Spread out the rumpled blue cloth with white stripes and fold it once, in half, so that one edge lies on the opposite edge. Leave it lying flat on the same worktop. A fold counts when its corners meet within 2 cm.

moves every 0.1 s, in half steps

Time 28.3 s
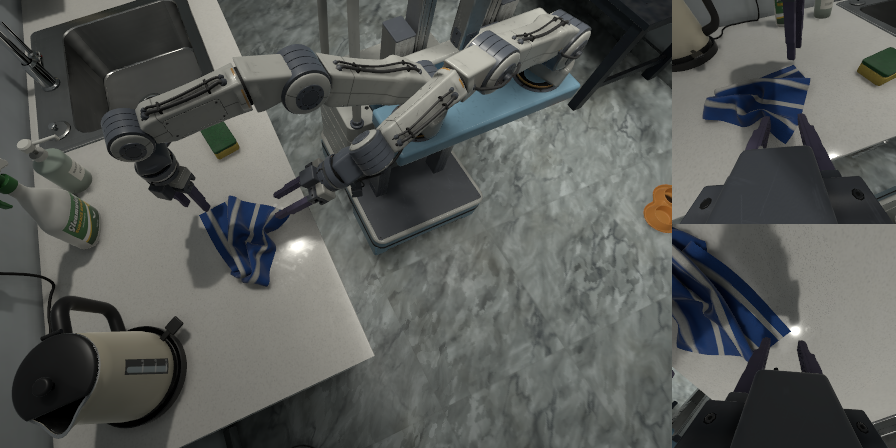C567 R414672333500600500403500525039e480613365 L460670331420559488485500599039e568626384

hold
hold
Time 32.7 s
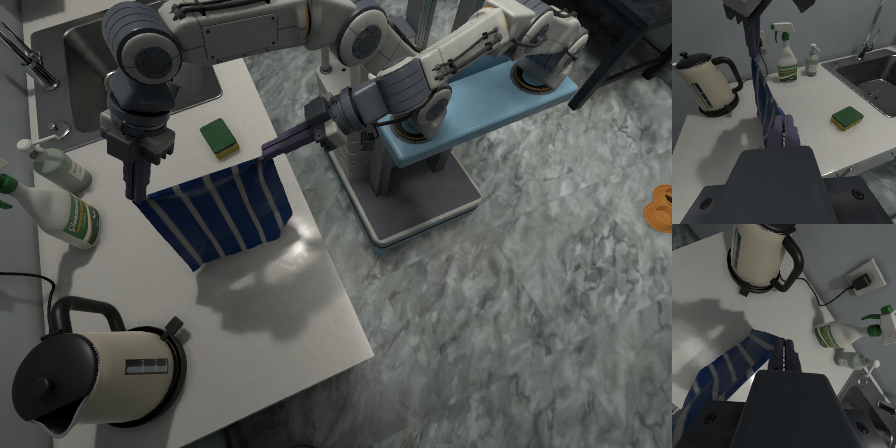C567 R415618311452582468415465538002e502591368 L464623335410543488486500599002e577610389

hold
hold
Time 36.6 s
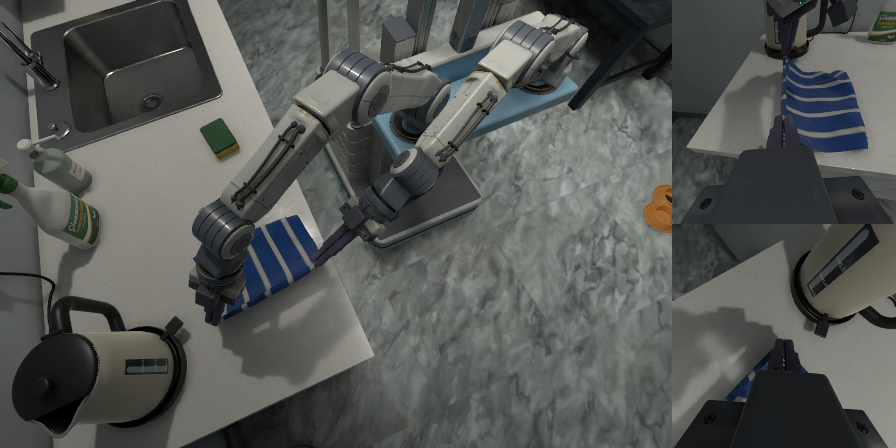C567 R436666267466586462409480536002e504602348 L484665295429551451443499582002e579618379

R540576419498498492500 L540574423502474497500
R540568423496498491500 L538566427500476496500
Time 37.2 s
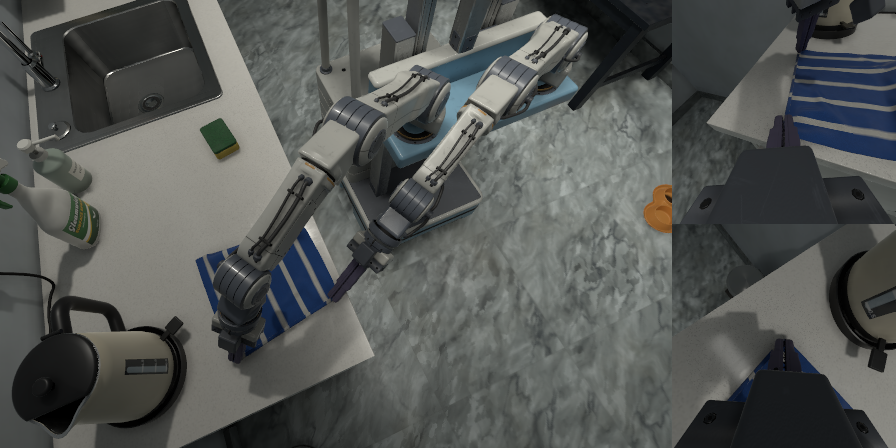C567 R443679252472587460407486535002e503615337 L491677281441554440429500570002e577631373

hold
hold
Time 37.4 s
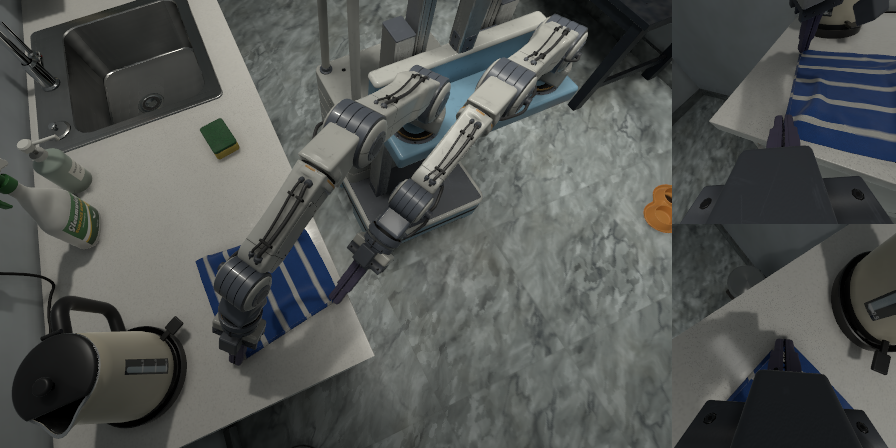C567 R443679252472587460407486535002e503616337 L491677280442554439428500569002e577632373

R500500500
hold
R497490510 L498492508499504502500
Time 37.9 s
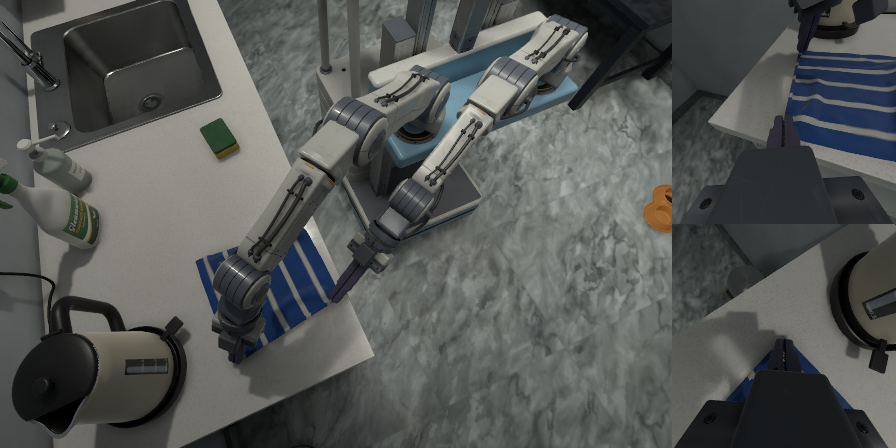C567 R443678253472587460407486535002e503615338 L491677281440553440429499571002e577630374

R469428563501502510500 L475432553496524507500
R462412573501502510500 L470418564496526507500
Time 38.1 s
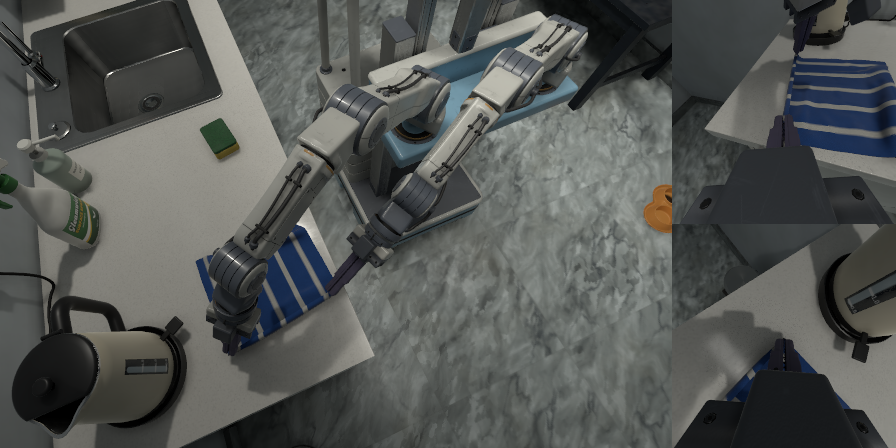C567 R441673257469587461408484536002e504610341 L489672285435552444434499575002e578626375

R461402579503502511500 L466408571495526509500
R460396581504502509500 L464400574498526508500
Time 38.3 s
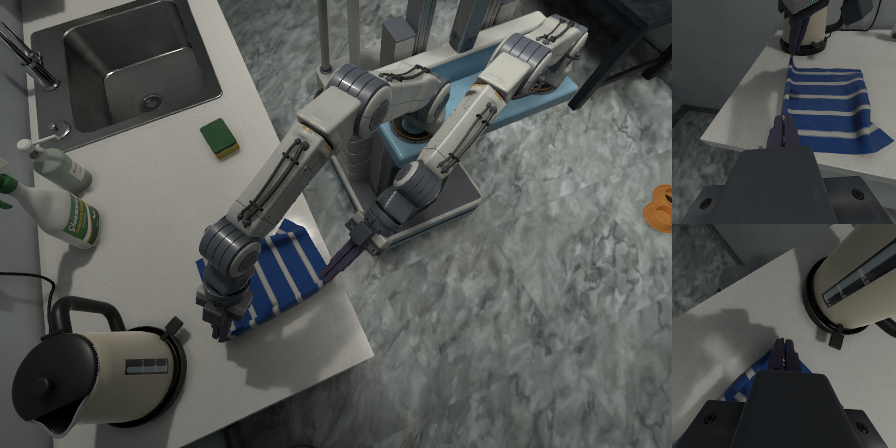C567 R437665263467586461409481536002e504605346 L486665291430549448439499579002e579620377

R460394581504502509500 L463396576498526508500
R460392581502504508500 L462394578498526508500
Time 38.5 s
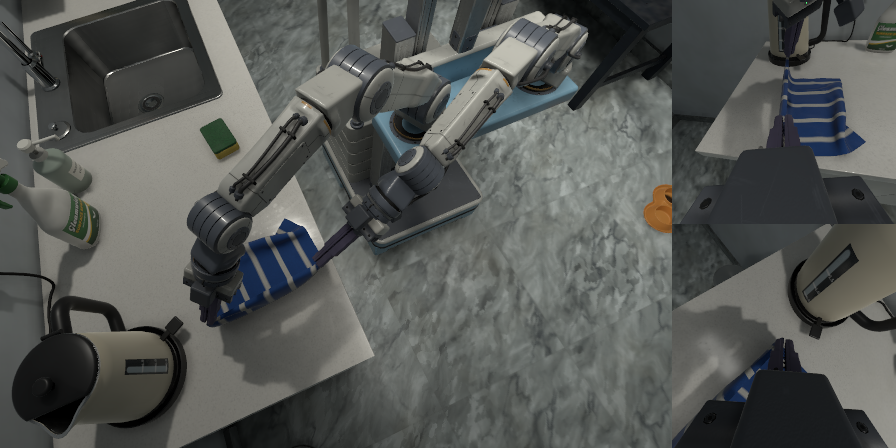C567 R434656270464585462409478536002e505601350 L483656296426547452445498584002e580616380

R460392581501504510500 L462394578495528509500
R461390579501504510500 L464394579495528509500
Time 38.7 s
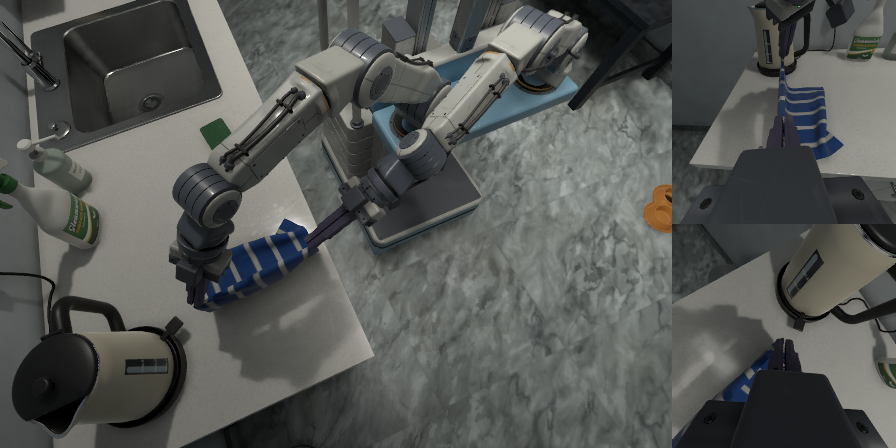C567 R431648276462584463410476537002e505597354 L480648303422545457451498587002e581612382

R461390579503502511500 L465394577495528509500
R461390579503502511500 L462394578498526508500
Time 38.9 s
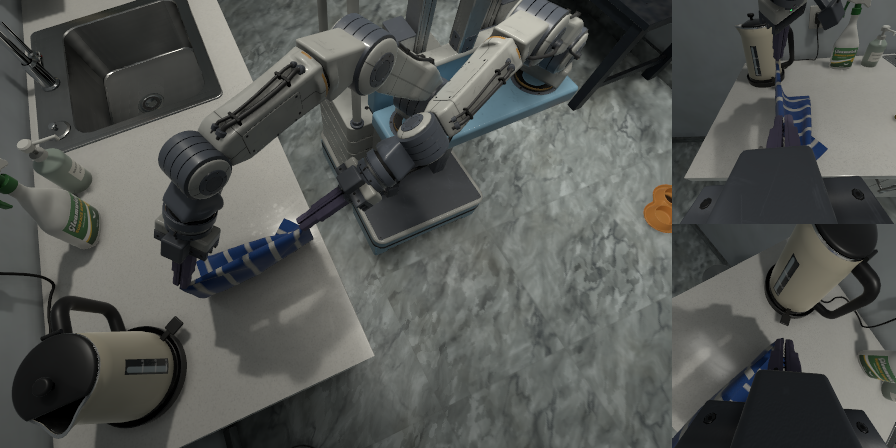C567 R428639283459583463411473538002e506595358 L477640309417543463458498591002e582609385

R460392581503502511500 L462394578498526508500
R458396584501502510500 L460400581498526508500
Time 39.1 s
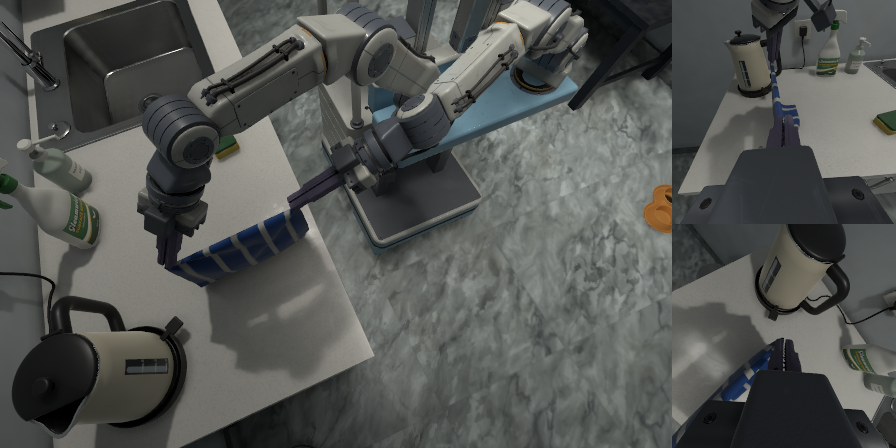C567 R425630289456582464412470538002e506593361 L474631315414541469465498594002e582607386

R455404590501502510500 L459408587495526509500
R454420594503504511500 L457424591495526509500
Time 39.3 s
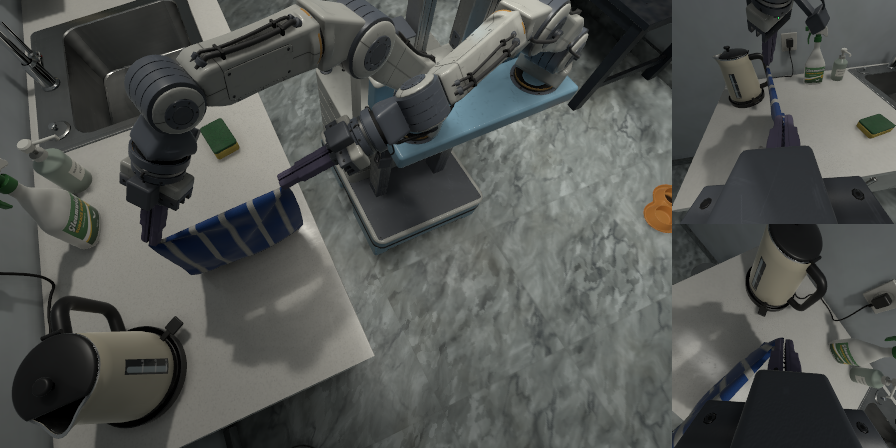C567 R421622296454581464413468538002e505592363 L471623322411538474472498596002e581606388

R454442594503504511500 L457444591495526509500
R458464584503504511500 L462464582498528508500
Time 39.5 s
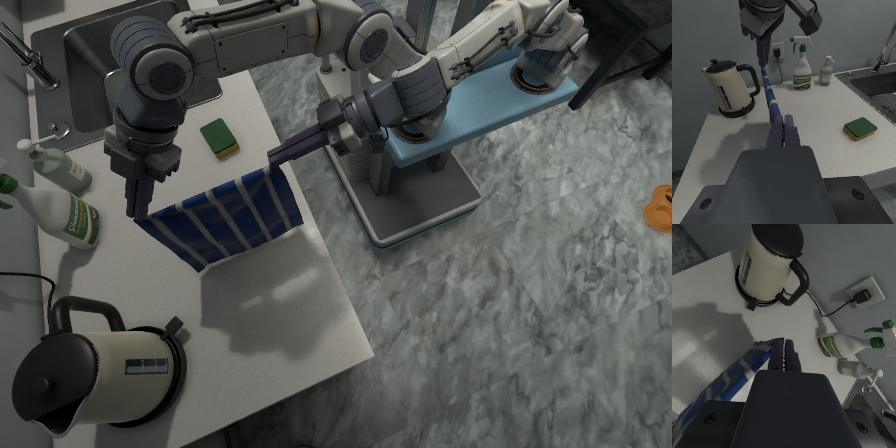C567 R417616304451580465415465539002e504591367 L467618329409536480478499598002e580606390

R464478571501502510500 L466480571498528508500
R473488552502502508500 L477488549498522508500
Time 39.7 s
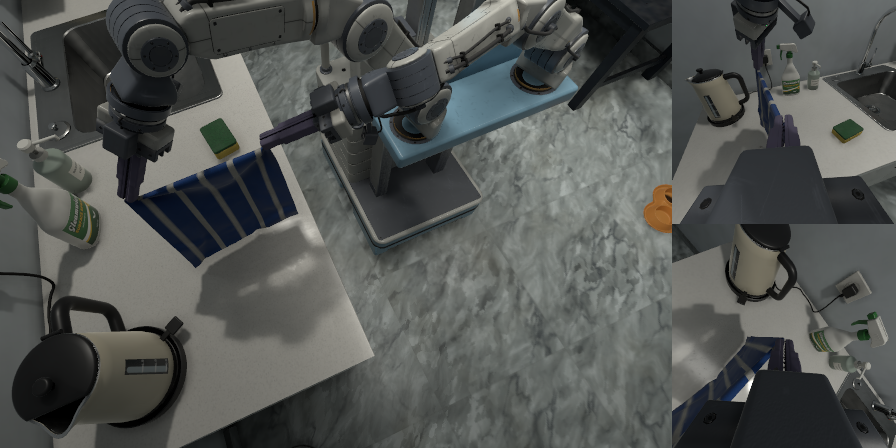C567 R414614310449579466416463539002e504589370 L464616335407534487486500599002e579606390

L487496529497514505500
R494498513 L494498513
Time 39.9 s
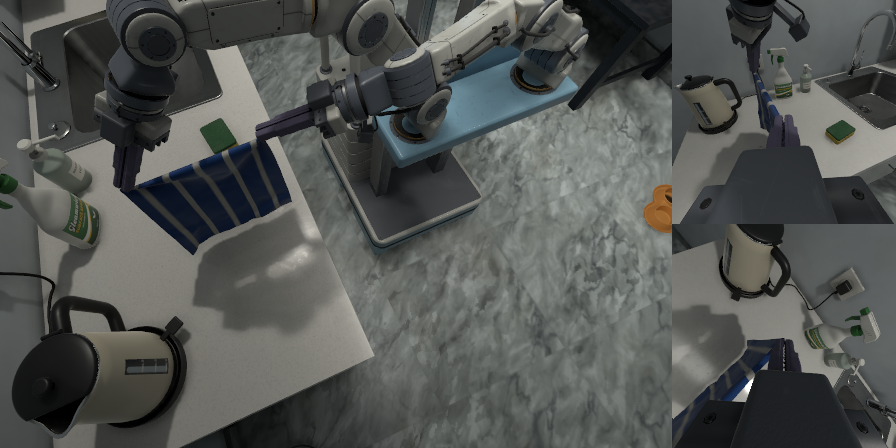C567 R413613314447578466417461540002e505589371 L463615339406532491491500600002e579607390

L498500503500504500500
R499500502 L499500502
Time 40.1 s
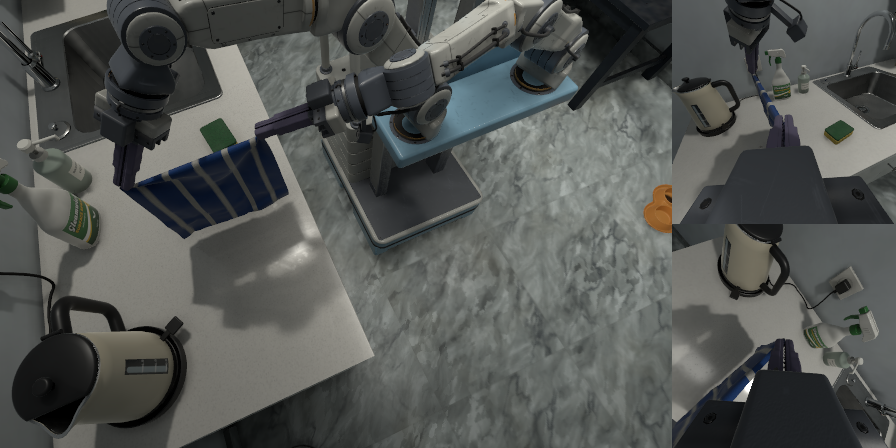C567 R412614314447578467417460539002e505588372 L462615339405532492492501600002e579607390

hold
hold
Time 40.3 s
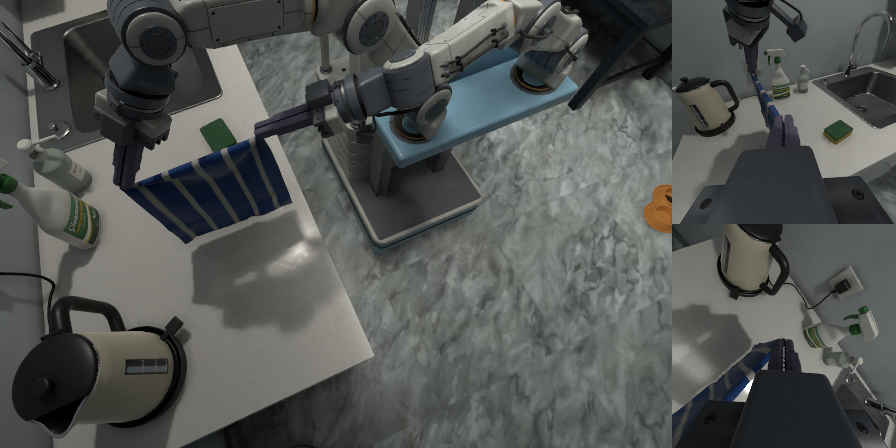C567 R412614314447578467417460540002e505588372 L462615339405532493493500600002e578607390

hold
hold
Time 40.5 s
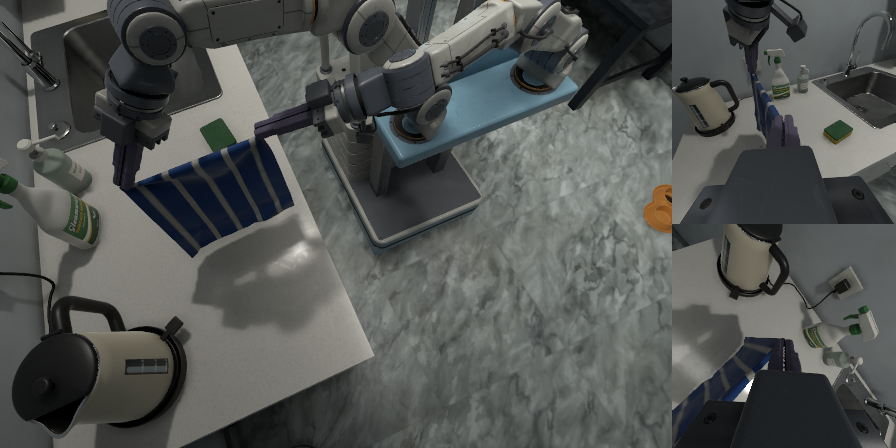C567 R412614314447578467417460540002e505588372 L462615339405532493493500600002e578607390

hold
hold
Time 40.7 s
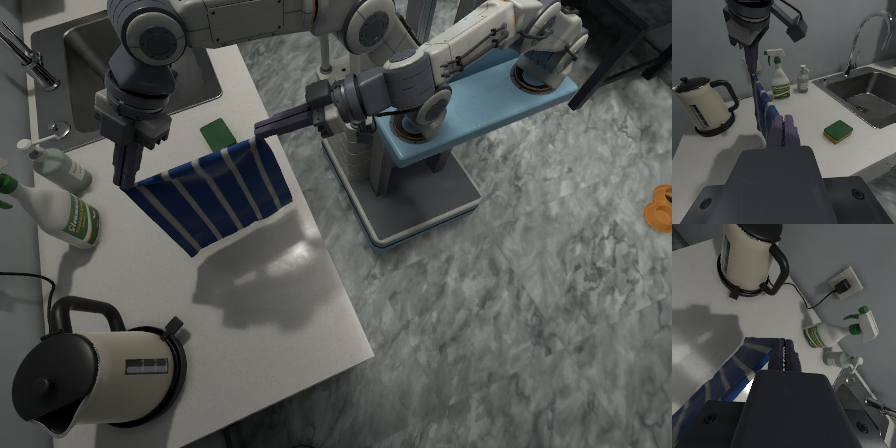C567 R412614314447578467417460540002e505588372 L462615339405532493493500600002e578607390

hold
hold
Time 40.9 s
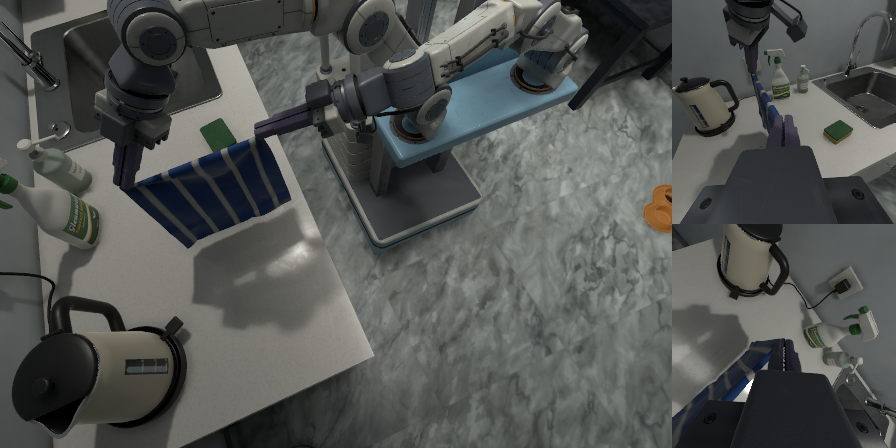C567 R412614314447578467417460540002e505588372 L462615339405532493493500600002e578607390

hold
hold
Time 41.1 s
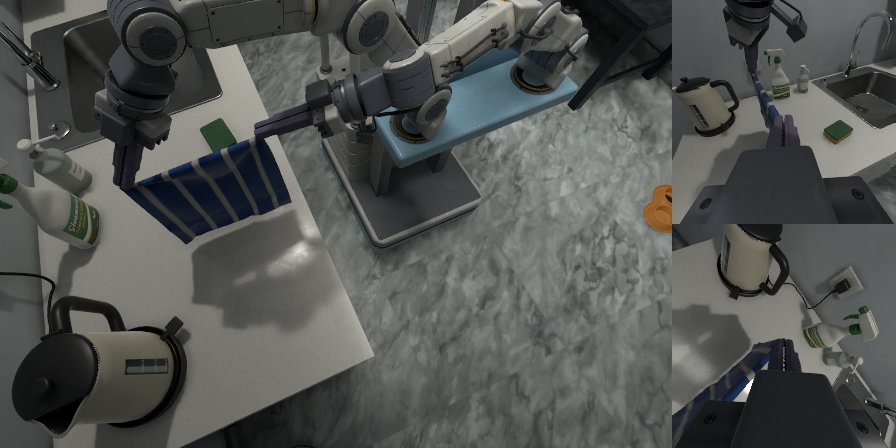C567 R412614314447578467417460540002e505588372 L462615339405532493493500600002e578607390

hold
hold
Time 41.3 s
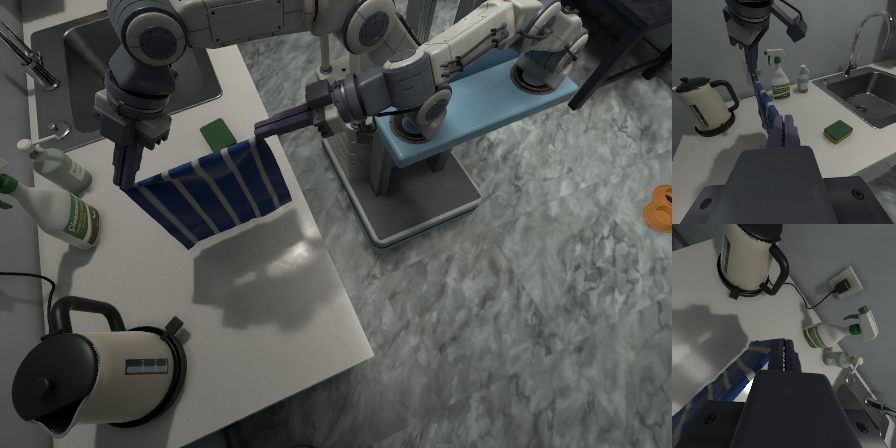C567 R412614314447578467417460540002e505588372 L462615339405532493493500600002e578607390

hold
hold
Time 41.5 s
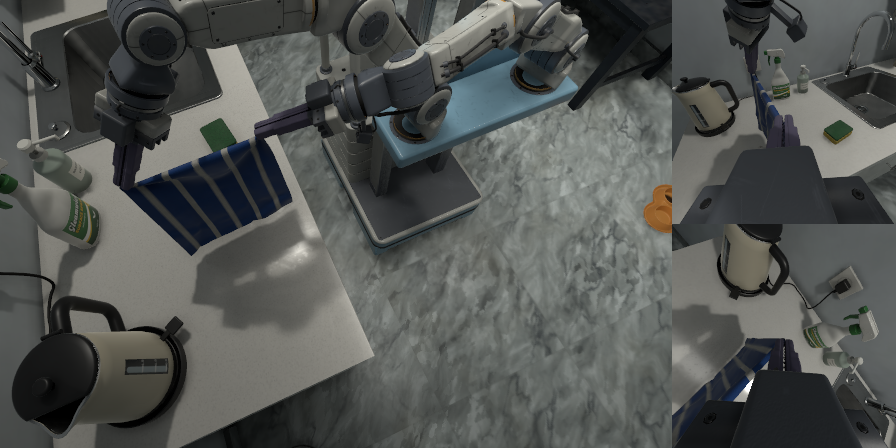C567 R412614314447578467417460540002e505588372 L462615339405532493493500600002e578607390

hold
hold
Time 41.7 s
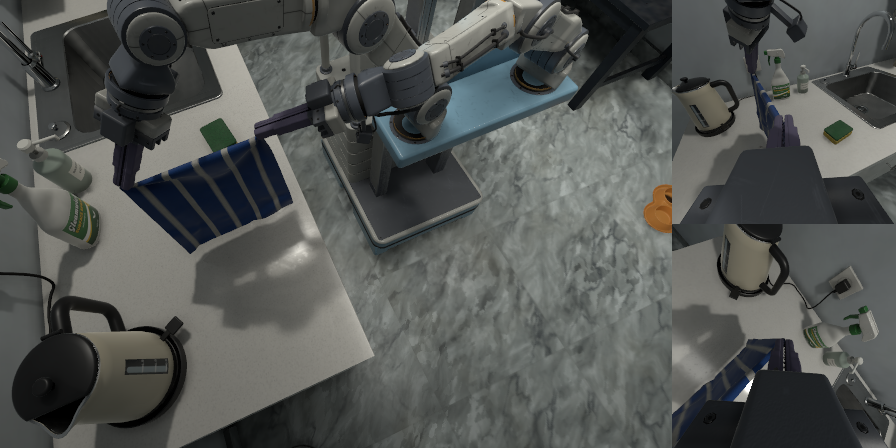C567 R412614314447578467417460540002e505588372 L462615339405532493493500600002e578607390

hold
hold
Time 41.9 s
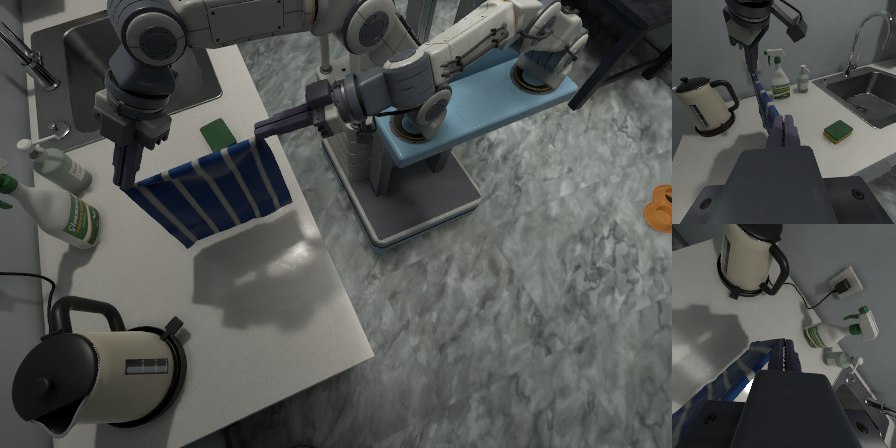C567 R412614314447578467417460540002e505588372 L462615339405532493493500600002e578607390

hold
hold
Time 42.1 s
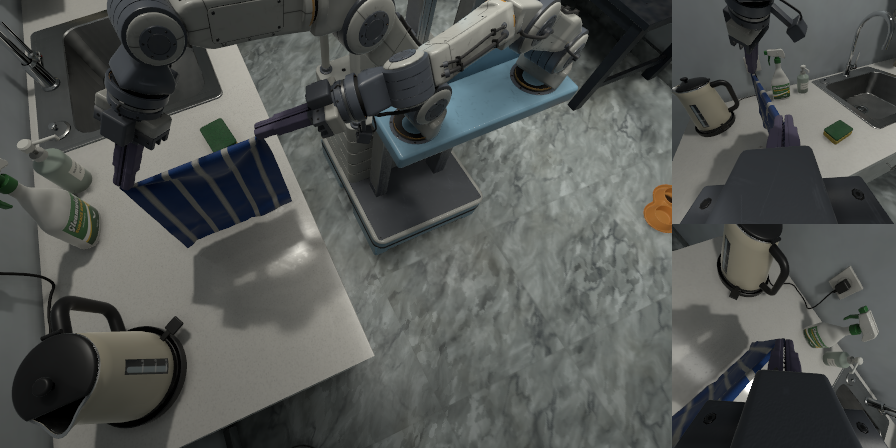C567 R412614314447578467417460540002e505588372 L462615339405532493493500600002e578607390

hold
hold
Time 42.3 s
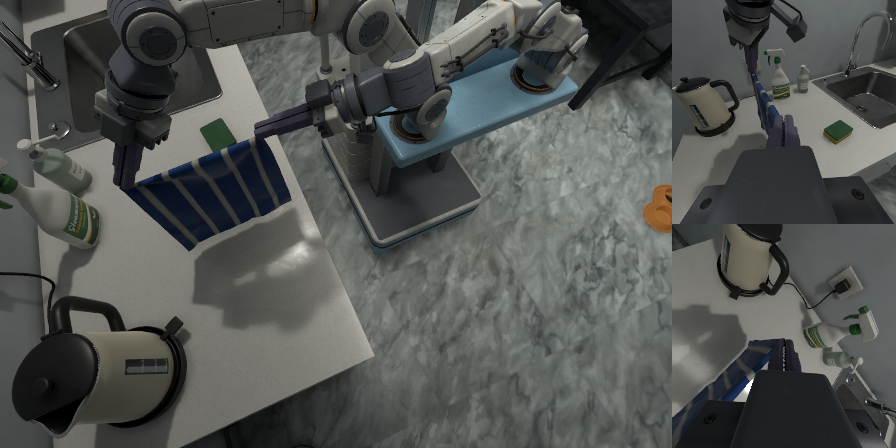C567 R412614314447578467417460540002e505588372 L462615339405532493493500600002e578607390

hold
hold
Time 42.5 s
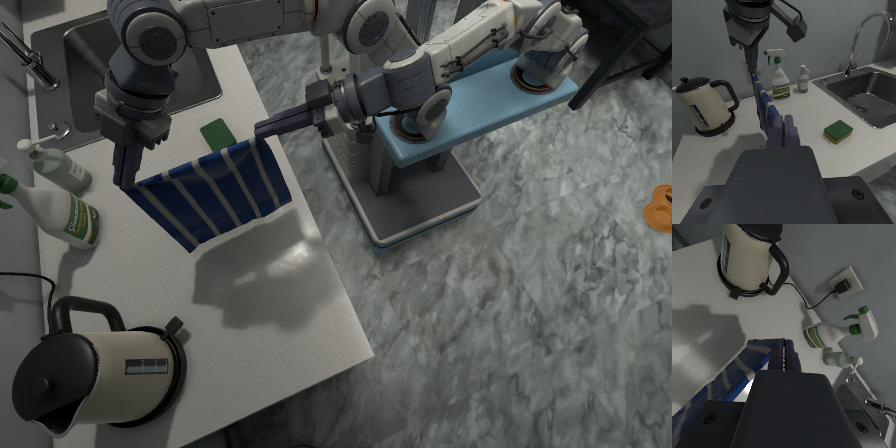C567 R412614314447578467417460540002e505588372 L462615339405532493493500600002e578607390

hold
hold
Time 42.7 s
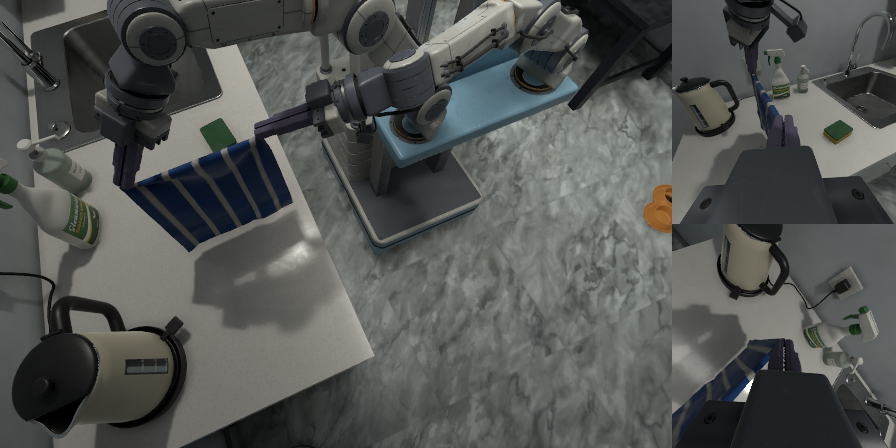C567 R412614314447578467417460540002e505588372 L462615339405532493493500600002e578607390

hold
hold
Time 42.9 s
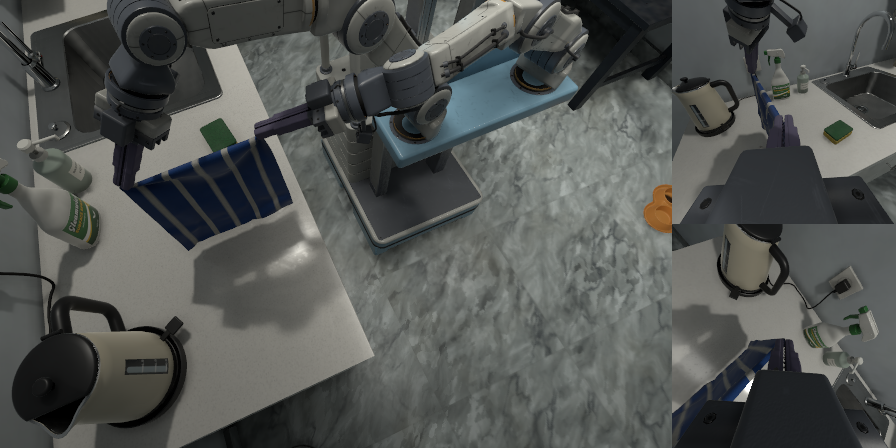C567 R412614314447578467417460540002e505588372 L462615339405532493493500600002e578607390

hold
hold
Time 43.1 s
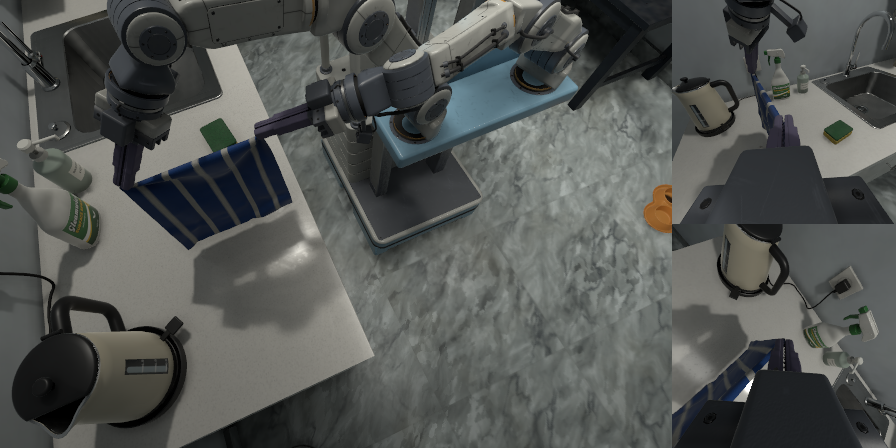C567 R412614314447578467417460540002e505588372 L462615339405532493493500600002e578607390

hold
hold
